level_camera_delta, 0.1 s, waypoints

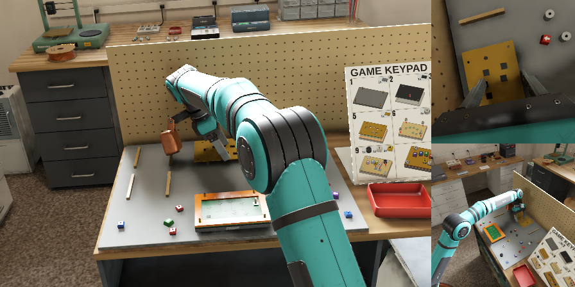R -15 637 1113, 42 91 1, 4 0 -100, 77. Base. Camera 1412, -3 49 87, 100 6 0

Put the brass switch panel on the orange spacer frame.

R500503500500500501500 B500500500
